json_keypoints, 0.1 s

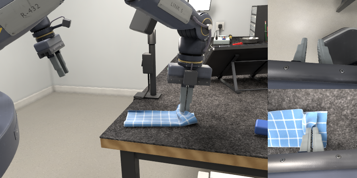R 608 -203 35, -9 5 -99, 85 -51 -10, 2. L 345 133 114, 30 -8 -95, -55 -83 -11, 21. Camera 202 -730 297, 41 86 -30, 89 -44 -5
{"right": {"points": [618.1, -209.0, 154.0, 598.2, -197.6, 35.7, 616.9, -208.8, 33.6]}, "left": {"points": [309.0, 142.0, 227.6, 334.0, 115.8, 111.4, 356.4, 149.8, 115.7]}}

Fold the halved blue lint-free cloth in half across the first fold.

{"right": {"points": [625.6, -212.9, 139.6, 603.0, -199.5, 21.9, 623.9, -211.9, 19.0]}, "left": {"points": [309.3, 141.8, 227.5, 334.1, 115.5, 111.2, 356.8, 149.9, 115.6]}}
